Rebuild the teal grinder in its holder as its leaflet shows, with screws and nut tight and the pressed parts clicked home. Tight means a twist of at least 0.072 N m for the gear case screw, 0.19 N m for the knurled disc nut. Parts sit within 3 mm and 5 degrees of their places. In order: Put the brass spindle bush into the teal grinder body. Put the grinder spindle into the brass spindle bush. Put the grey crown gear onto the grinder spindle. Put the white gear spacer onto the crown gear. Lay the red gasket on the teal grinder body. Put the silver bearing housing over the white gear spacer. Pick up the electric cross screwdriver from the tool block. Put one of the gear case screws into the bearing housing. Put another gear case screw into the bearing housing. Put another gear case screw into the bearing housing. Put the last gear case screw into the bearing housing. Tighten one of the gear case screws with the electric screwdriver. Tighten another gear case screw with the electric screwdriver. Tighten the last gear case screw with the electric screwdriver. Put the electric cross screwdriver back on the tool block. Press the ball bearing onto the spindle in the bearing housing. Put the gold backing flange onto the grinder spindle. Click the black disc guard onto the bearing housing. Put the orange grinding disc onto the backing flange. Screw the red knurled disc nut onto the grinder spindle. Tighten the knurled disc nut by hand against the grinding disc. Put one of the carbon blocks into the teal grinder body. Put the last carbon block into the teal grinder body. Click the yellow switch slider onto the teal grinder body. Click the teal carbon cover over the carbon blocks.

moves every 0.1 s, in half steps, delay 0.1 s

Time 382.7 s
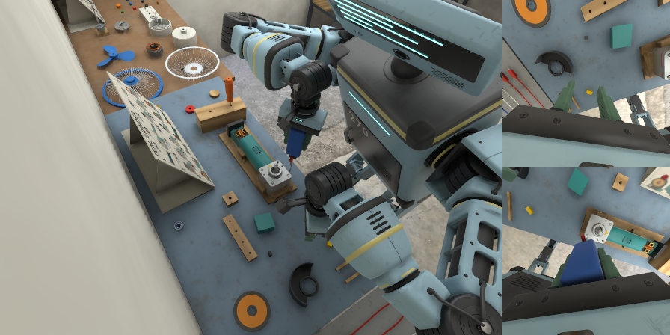C554 R533657387500600500410500544043e492612451 L540676331500600501508499600042e584629268

R490490526495500502500
R483490534
R477492542496500500500
R475496541
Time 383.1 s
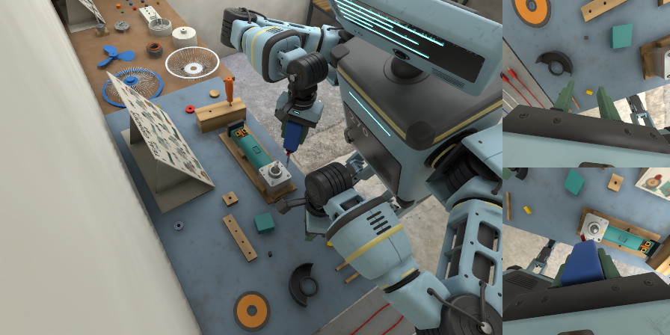C554 R531655392499600497410500544043e492612458 L540676331500600501508499600042e584629268

R479502534
R481506526
R487510520
R493512512
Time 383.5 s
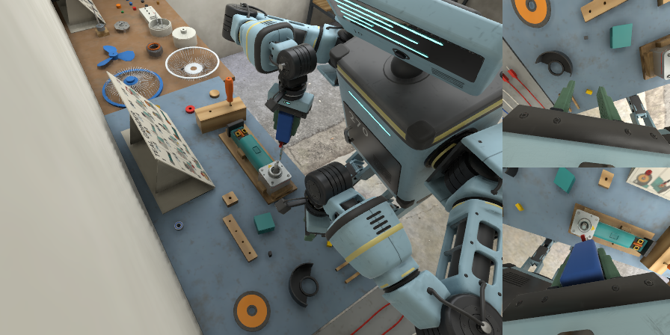C554 R526656399499600495410501544043e492615469 L540676331500600501508499600042e584629268

R497510505
R498506499
R500504500
R500502500
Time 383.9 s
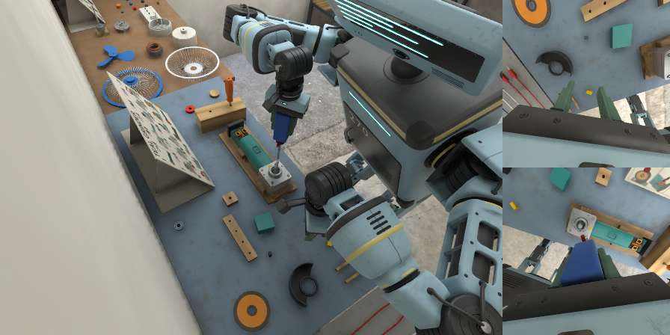C554 R525658401499600496410501544043e492617472 L540676331500600501508499600042e584629268

hold
hold
hold
R500502500
R502504501
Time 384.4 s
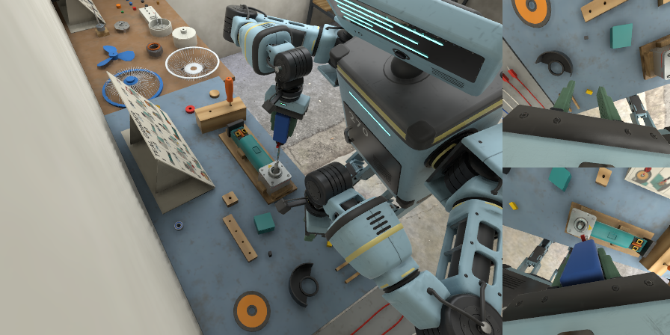C554 R525659401499600496410501544043e492617472 L540676331500600501508499600042e584629268

R502506501
R500508500
R500508500
R500506500
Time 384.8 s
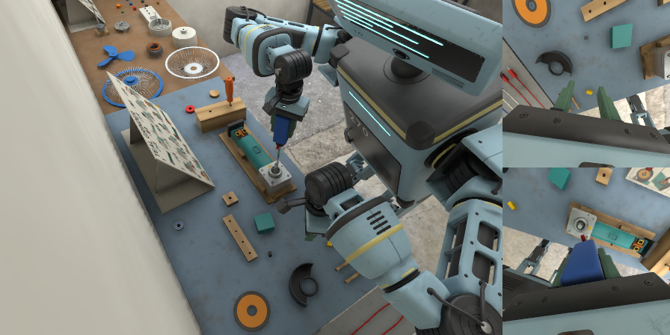C554 R525661401499600496410501544043e492618472 L540676331500600501508499600042e584629268

R500508500
R502508501499500502500
R502506501
hold
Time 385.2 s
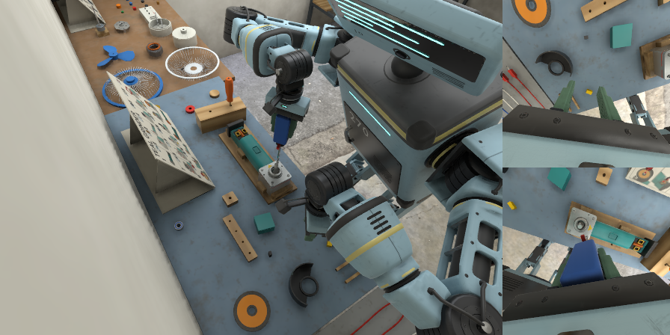C554 R526661401498600495410501544043e492618472 L540676331500600501508499600042e584629268

hold
hold
hold
hold
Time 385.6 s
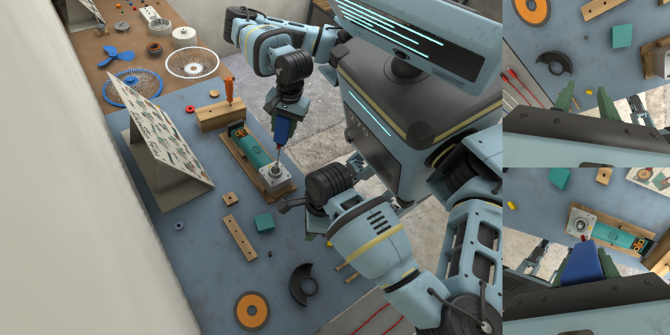C554 R526661401498600495410501544043e492618472 L540676331500600501508499600042e584629268

R500506500
hold
hold
hold
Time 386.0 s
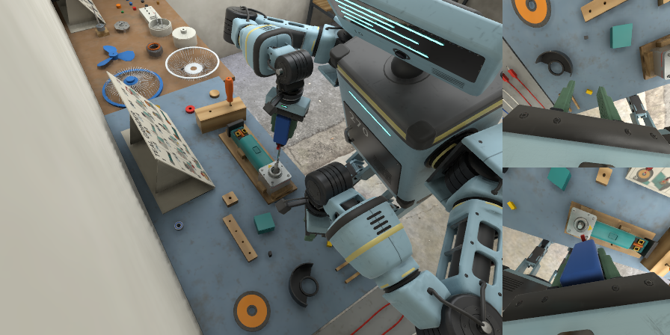C554 R526661401498600495410501544043e492618472 L540676331500600501508499600042e584629268

R500506500
hold
hold
hold
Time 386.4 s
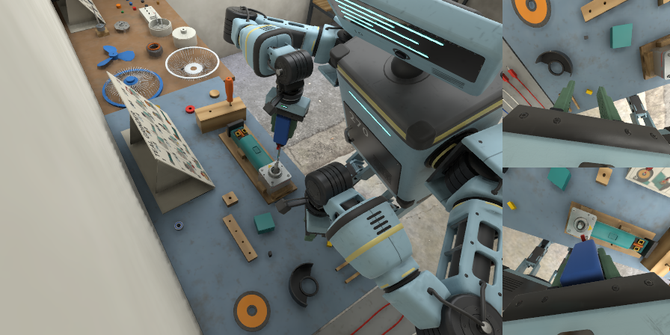C554 R526661401498600495410501544043e492618472 L540676331500600501508499600042e584629268

R500506500
hold
hold
hold
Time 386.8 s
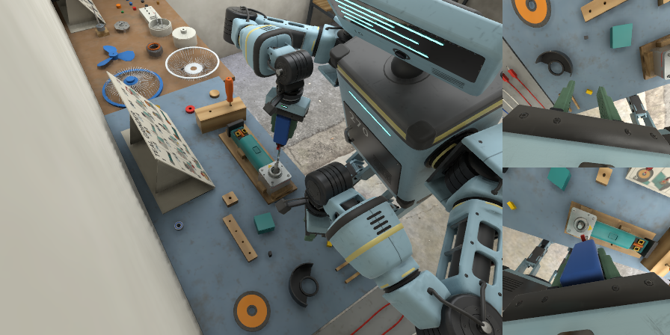C554 R526661401498600495410501544043e492618472 L540676331500600501508499600042e584629268

R500506500
hold
hold
R500506500
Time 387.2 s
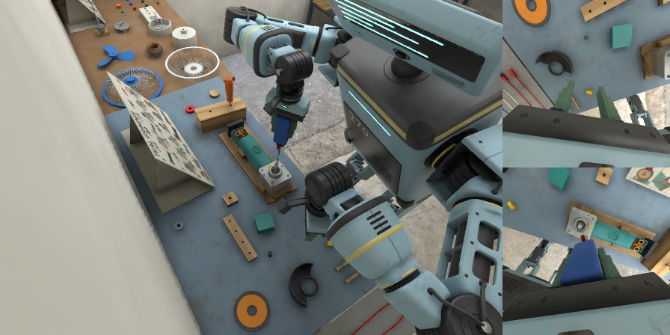C554 R526661401498600495410501544043e492618472 L540676331500600501508499600042e584629268

hold
hold
hold
R500506500
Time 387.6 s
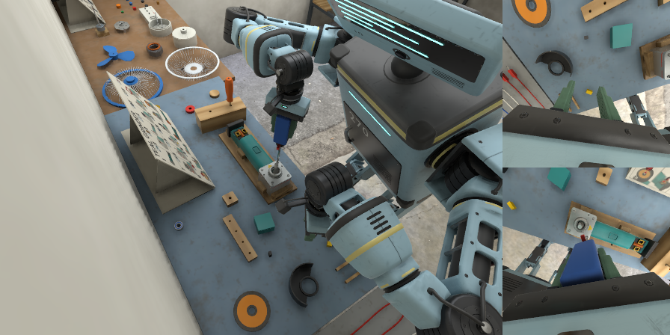C554 R526661401498600495410501544043e492618472 L540676331500600501508499600042e584629268

hold
hold
hold
R500506500
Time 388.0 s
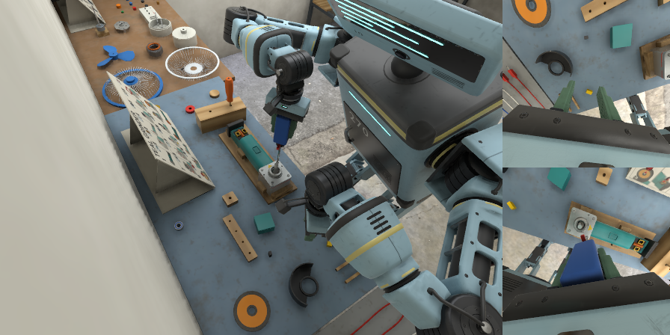C554 R526661401498600495410501544043e492618472 L540676331500600501508499600042e584629268

hold
hold
hold
R500506500
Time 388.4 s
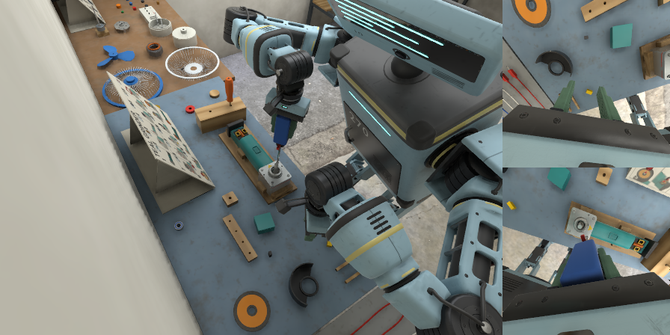C554 R526661401498600495410501544043e492618472 L540676331500600501508499600042e584629268

hold
hold
hold
R500506500
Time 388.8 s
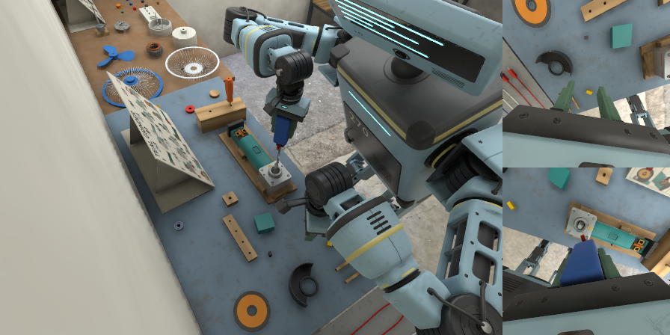C554 R526661401498600495410501544043e492619472 L540676331500600501508499600042e584629268

hold
hold
hold
R500506500
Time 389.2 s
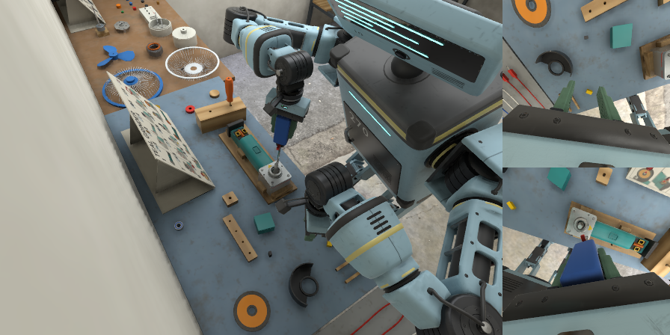C554 R526661401498600495410501544043e492619472 L540676331500600501508499600042e584629268

hold
hold
hold
R500506500
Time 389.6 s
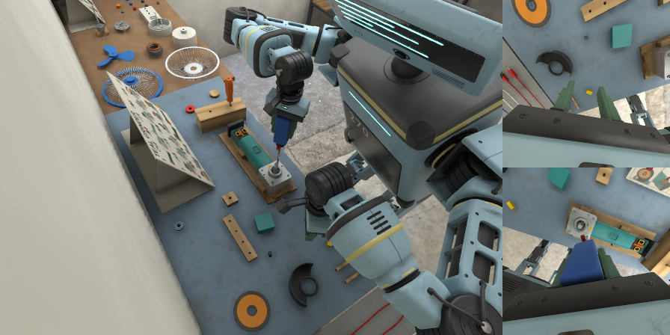C554 R526661401498600495410501544043e492619472 L540676331500600501508499600042e584629268

hold
hold
hold
R500506500
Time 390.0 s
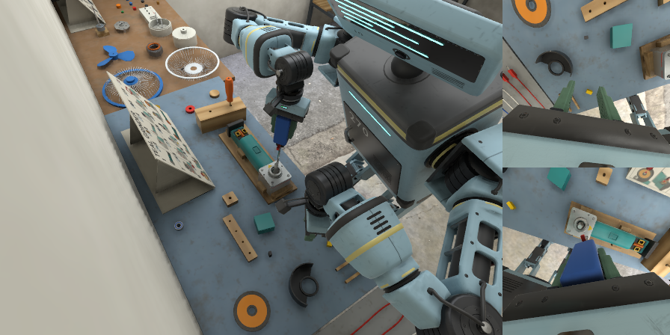C554 R526662401498600495410501544043e492619472 L540676331500600501508499600042e584629268

hold
hold
hold
R500506500
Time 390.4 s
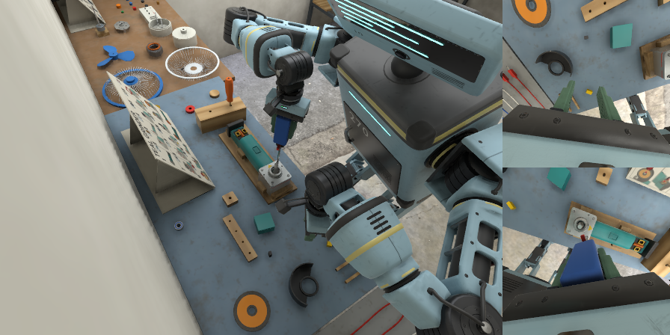C554 R526662401498600495410500544043e492619472 L540676331500600501508499600042e584629268

hold
hold
hold
R500506500
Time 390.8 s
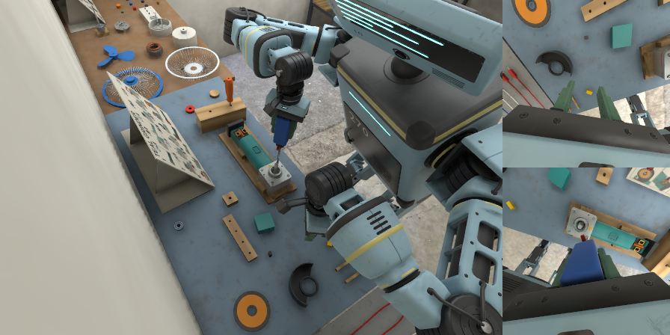C554 R526662401498600495410500543043e492619472 L540676331500600501508499600042e584629268

hold
hold
hold
hold
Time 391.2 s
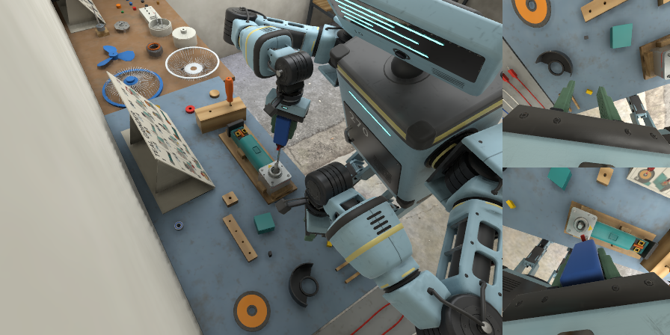C554 R526662401498600495410500543043e492619472 L540676331500600501508499600042e584629268

hold
R500506500
hold
hold
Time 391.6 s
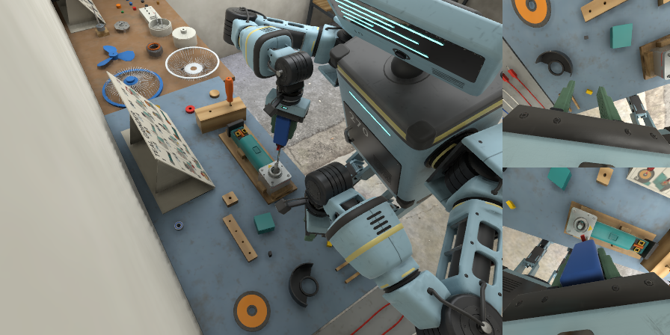C554 R526662401498600495409500542043e492619472 L540676331500600501508499600042e584629268

hold
R500506500
hold
hold
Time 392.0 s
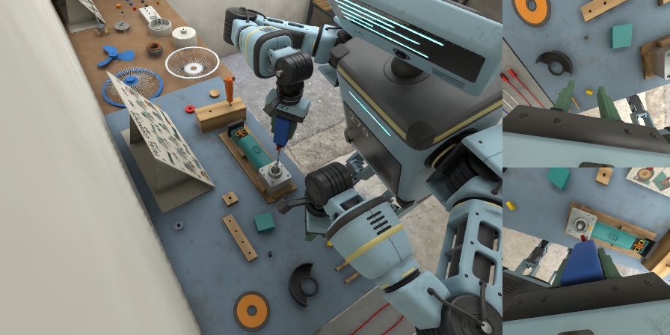C554 R526662401498600495410500544043e492619472 L540676331500600501508499600042e584629268

hold
hold
hold
hold
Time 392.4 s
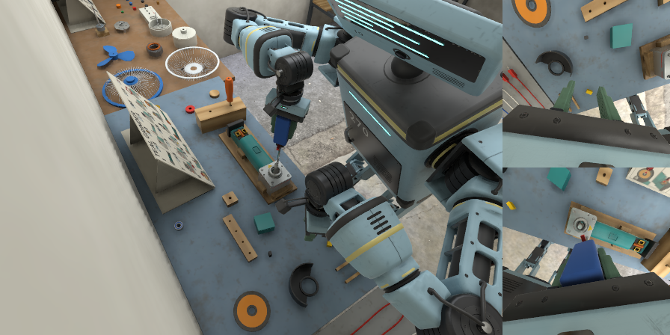C554 R526662401498600495410500544043e492619472 L540676331500600501508499600042e584629268

hold
hold
R500506500
R500506500
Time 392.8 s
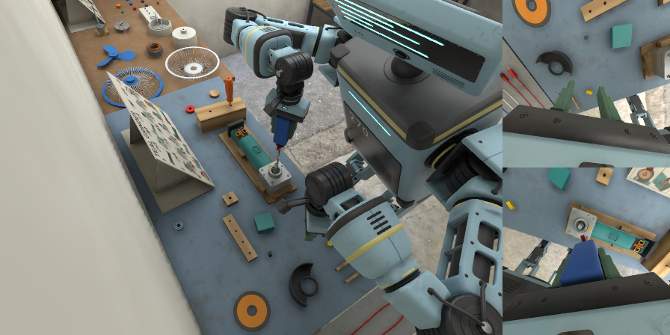C554 R526662401498600495410500544043e492619472 L540676331500600501508499600042e584629268

R500504500
R500502500
hold
hold
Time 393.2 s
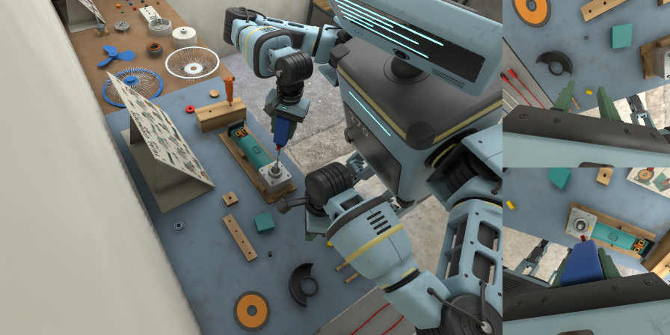C554 R526662401498600495410500543043e492619472 L540676331500600501508499600042e584629268

hold
R500506500
hold
R500504500
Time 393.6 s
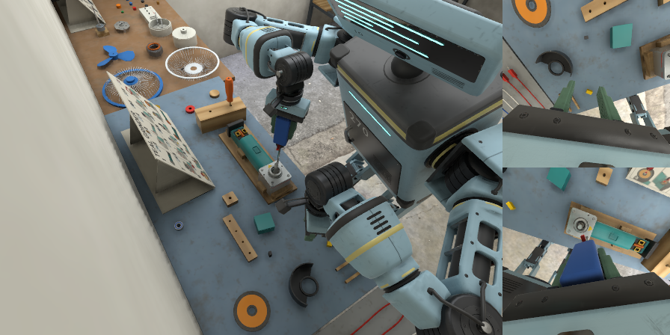C554 R526662401498600495410500544043e492619472 L540676331500600501508499600042e584629268

hold
hold
hold
hold
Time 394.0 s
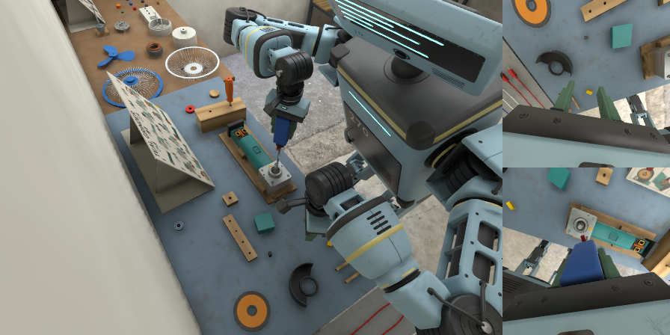C554 R526662401498600495410500544043e492619472 L540676331500600501508499600042e584629268

R500504500
hold
hold
hold
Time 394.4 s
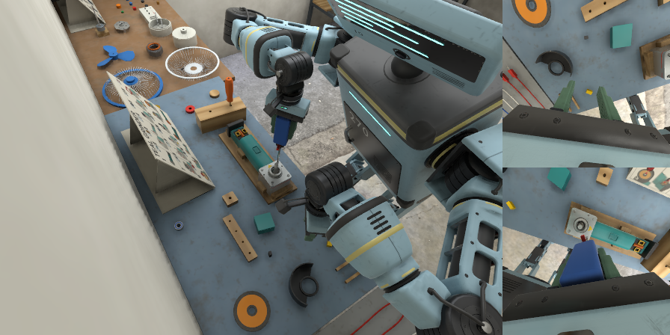C554 R525662401498600495410500543043e492619472 L540676331500600501508499600042e584628268

hold
hold
hold
hold
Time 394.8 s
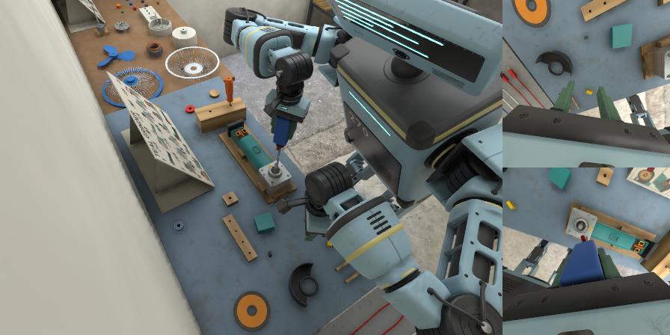C554 R525662401498600495410500543043e492619472 L540676331500600501508499600042e584629268

hold
hold
hold
R502506501
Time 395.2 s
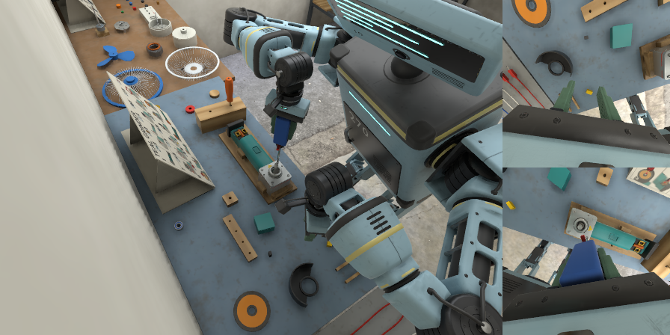C554 R525662401498600495410500543043e492619472 L540676331500600501508499600042e584629268

hold
hold
hold
hold
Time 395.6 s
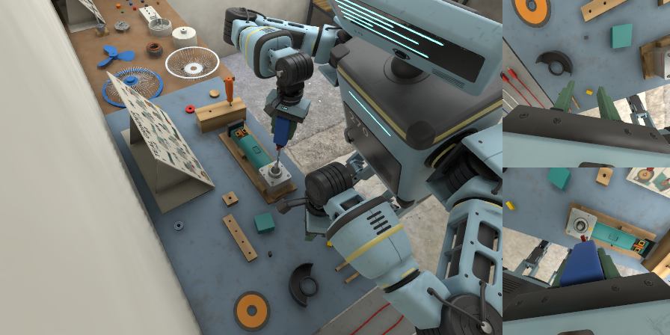C554 R526662401498600495410500543043e492619472 L540676331500600501508499600042e584629268

hold
R499506502
hold
hold
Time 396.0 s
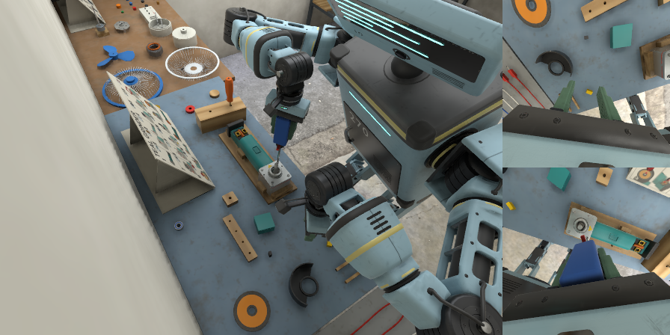C554 R525662401498600495410500544043e492619472 L540676331500600501508499600042e584629268

R500506500
hold
R502506501
hold
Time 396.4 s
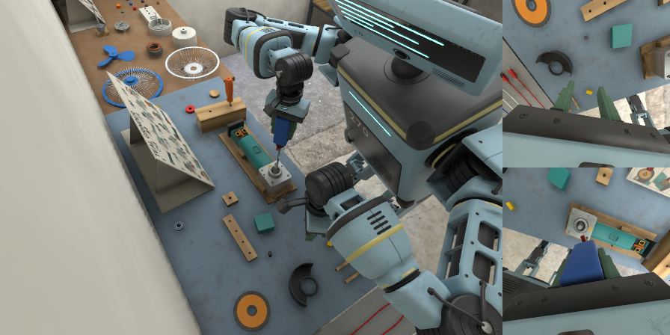C554 R525662401498600495410500544043e492619472 L540676331500600501508499600042e584629268

hold
hold
R499504502
hold
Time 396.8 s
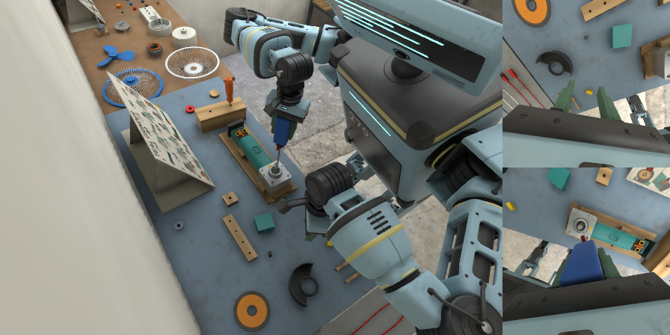C554 R526662401498600495410500544043e492619472 L540676331500600501508499600042e584629268

hold
R502500501
R502496501
R502490501
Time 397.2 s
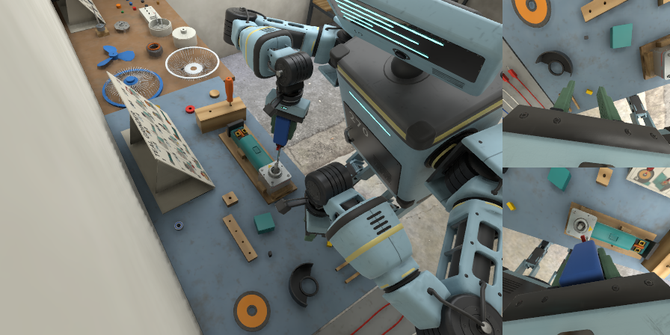C554 R525662401498600495410500544043e492619472 L540676331500600501508499600042e584629268

R502484501
R500480500
R500482500
R500484500
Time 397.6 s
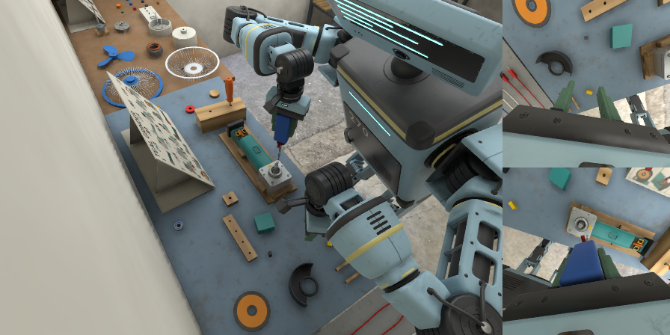C554 R526659401499600495410501544043e492618472 L540676331500600501508499600042e584628268

R500486500
hold
hold
hold
